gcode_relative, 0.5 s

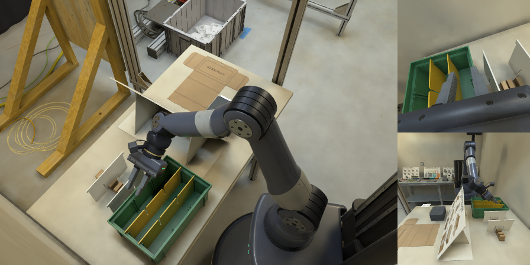R 558 5 178, 34 71 -61, 90 -43 0, 29. Base. Camera 279 384 1143, 10 -54 -84, -98 -18 -1

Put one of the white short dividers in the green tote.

G91 G1 X47.4 Y-21.3 Z-23.4 A-0.7 B0.3 C0.8 S28.5
